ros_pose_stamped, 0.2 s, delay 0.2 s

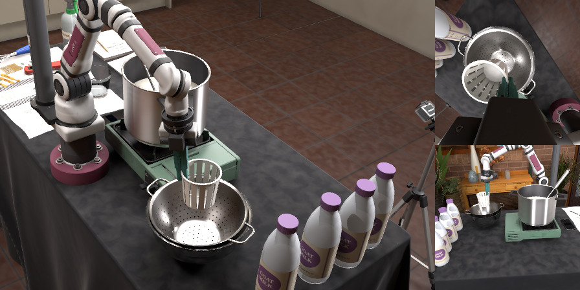R 66 -420 233, 7 -7 -99, -71 70 -10, 1. Camera -521 -1207 1044, 53 61 -59, 79 -61 7
pose: {position: {x: 0.0657, y: -0.4203, z: 0.2327}, orientation: {x: -0.383, y: 0.922, z: -0.047, w: 0.020}}
gripper: {position: 0.0008}

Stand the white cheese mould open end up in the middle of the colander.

pose: {position: {x: 0.0662, y: -0.4200, z: 0.2093}, orientation: {x: -0.384, y: 0.922, z: -0.047, w: 0.019}}
gripper: {position: 0.0000}
